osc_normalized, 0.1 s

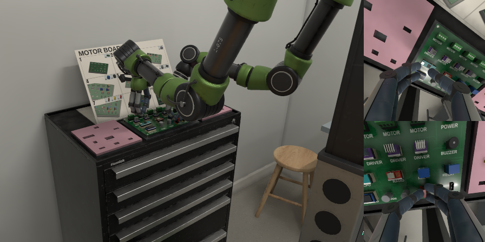R 538 -38 43, 0 -4 -100, -15 -99 4, 0, tips 0 -9 144, 12 8 146, -12 9 146. L 599 89 87, 0 0 -100, 30 -95 1, 13, tips 0 15 145, 12 -15 146, -12 -15 146. Base. Camera -286 844 593, 61 -67 -43, -73 -68 3

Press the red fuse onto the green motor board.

[0.000, 0.000, 0.000, 0.000, 0.000, 0.000, 1.00, 0.000, 0.000, 0.000, 0.000, 0.000, 0.000, 0.000, 0.000, 0.000, 0.002, 0.000, -0.001, 0.000, 0.000, 0.000, 0.79, 0.000, 0.000, 0.000, 0.000, 0.000, 0.000, 0.000, 0.000, 0.000, 0.000, 0.000, 0.000]
